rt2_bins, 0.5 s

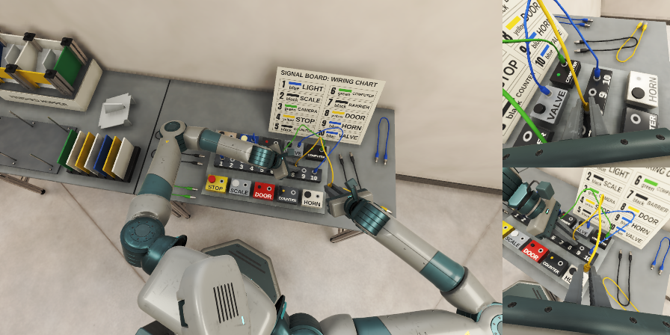R 527 -157 205, 41 40 -82, 71 -71 0, 12. L 597 -9 66, 43 -43 -79, -71 -70 0, 13. Base. Camera 150 -53 1157, 30 17 -94, 49 -87 0

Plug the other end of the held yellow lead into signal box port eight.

0 129 128 128 128 128 128 254 128 128 139 128 128 128 255 128 128 128
